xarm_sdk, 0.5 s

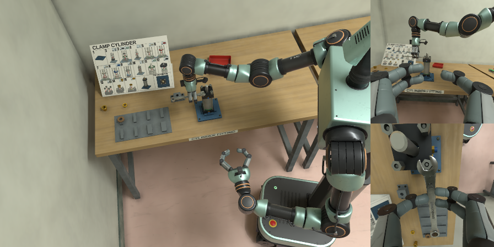R 662 -194 1023, -1 0 -100, -34 94 0, 9, tips 0 -14 129, 12 12 131, -12 12 131. L 423 95 1080, 37 -92 11, -93 -37 0, 29, tips 0 24 129, 12 -23 131, -12 -23 131. Base. Camera 371 761 2317, 19 -52 -84, -97 -21 -9
right.set_servo_cartesian([661.9, -194.0, 1023.4, 179.9, -0.5, -159.9])
right.set_gripper_position(58)
right.move_thumb(0.0, -14.1, 129.1)
right.move_index(11.5, 11.6, 131.0)
right.move_middle(-11.5, 11.6, 130.6)
left.set_servo_cartesian([422.6, 95.3, 1080.3, 1.0, -83.9, 110.7])
left.set_gripper_position(197)
left.move_thumb(0.0, 23.5, 129.2)
left.move_index(11.5, -23.0, 130.6)
left.move_middle(-11.5, -22.7, 130.5)
base.move(0.0, 0.0, 0.0)

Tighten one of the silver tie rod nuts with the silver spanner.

right.set_servo_cartesian([663.3, -192.0, 1029.0, 180.1, -0.2, -158.5])
right.set_gripper_position(0)
right.move_thumb(0.0, -4.6, 123.4)
right.move_index(11.5, 3.8, 127.3)
right.move_middle(-11.5, 3.4, 126.3)
left.set_servo_cartesian([422.4, 95.2, 1080.4, 0.4, -83.9, 111.3])
left.set_gripper_position(195)
left.move_thumb(0.0, 23.6, 129.2)
left.move_index(11.5, -22.4, 130.8)
left.move_middle(-11.5, -22.6, 130.1)
base.move(0.1, 0.0, 0.0)
